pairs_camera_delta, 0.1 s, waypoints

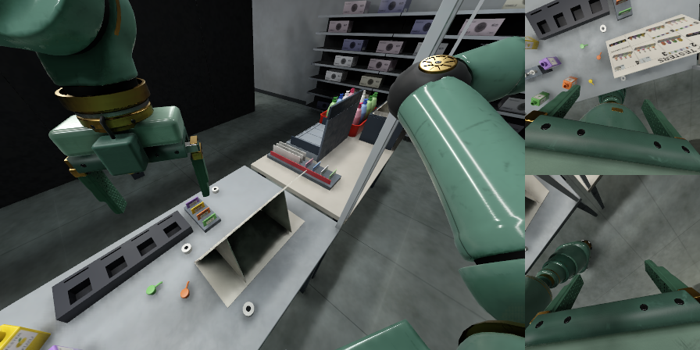R 519 13 305, 0 76 65, 96 -18 21, 110. L -149 30 263, 0 76 65, 96 -18 21, 110. Base. Head -16 41. Camera 647, 0 -76 -65

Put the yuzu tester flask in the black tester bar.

R: position x=+1 y=+0 z=+1 rotation rx=+0.1 ry=+0.0 rz=+0.0 | L: position x=-6 y=+1 z=-1 rotation rx=-0.2 ry=+0.0 rz=+0.0 | base forward=+0 left=+0 turn_left=+0.0
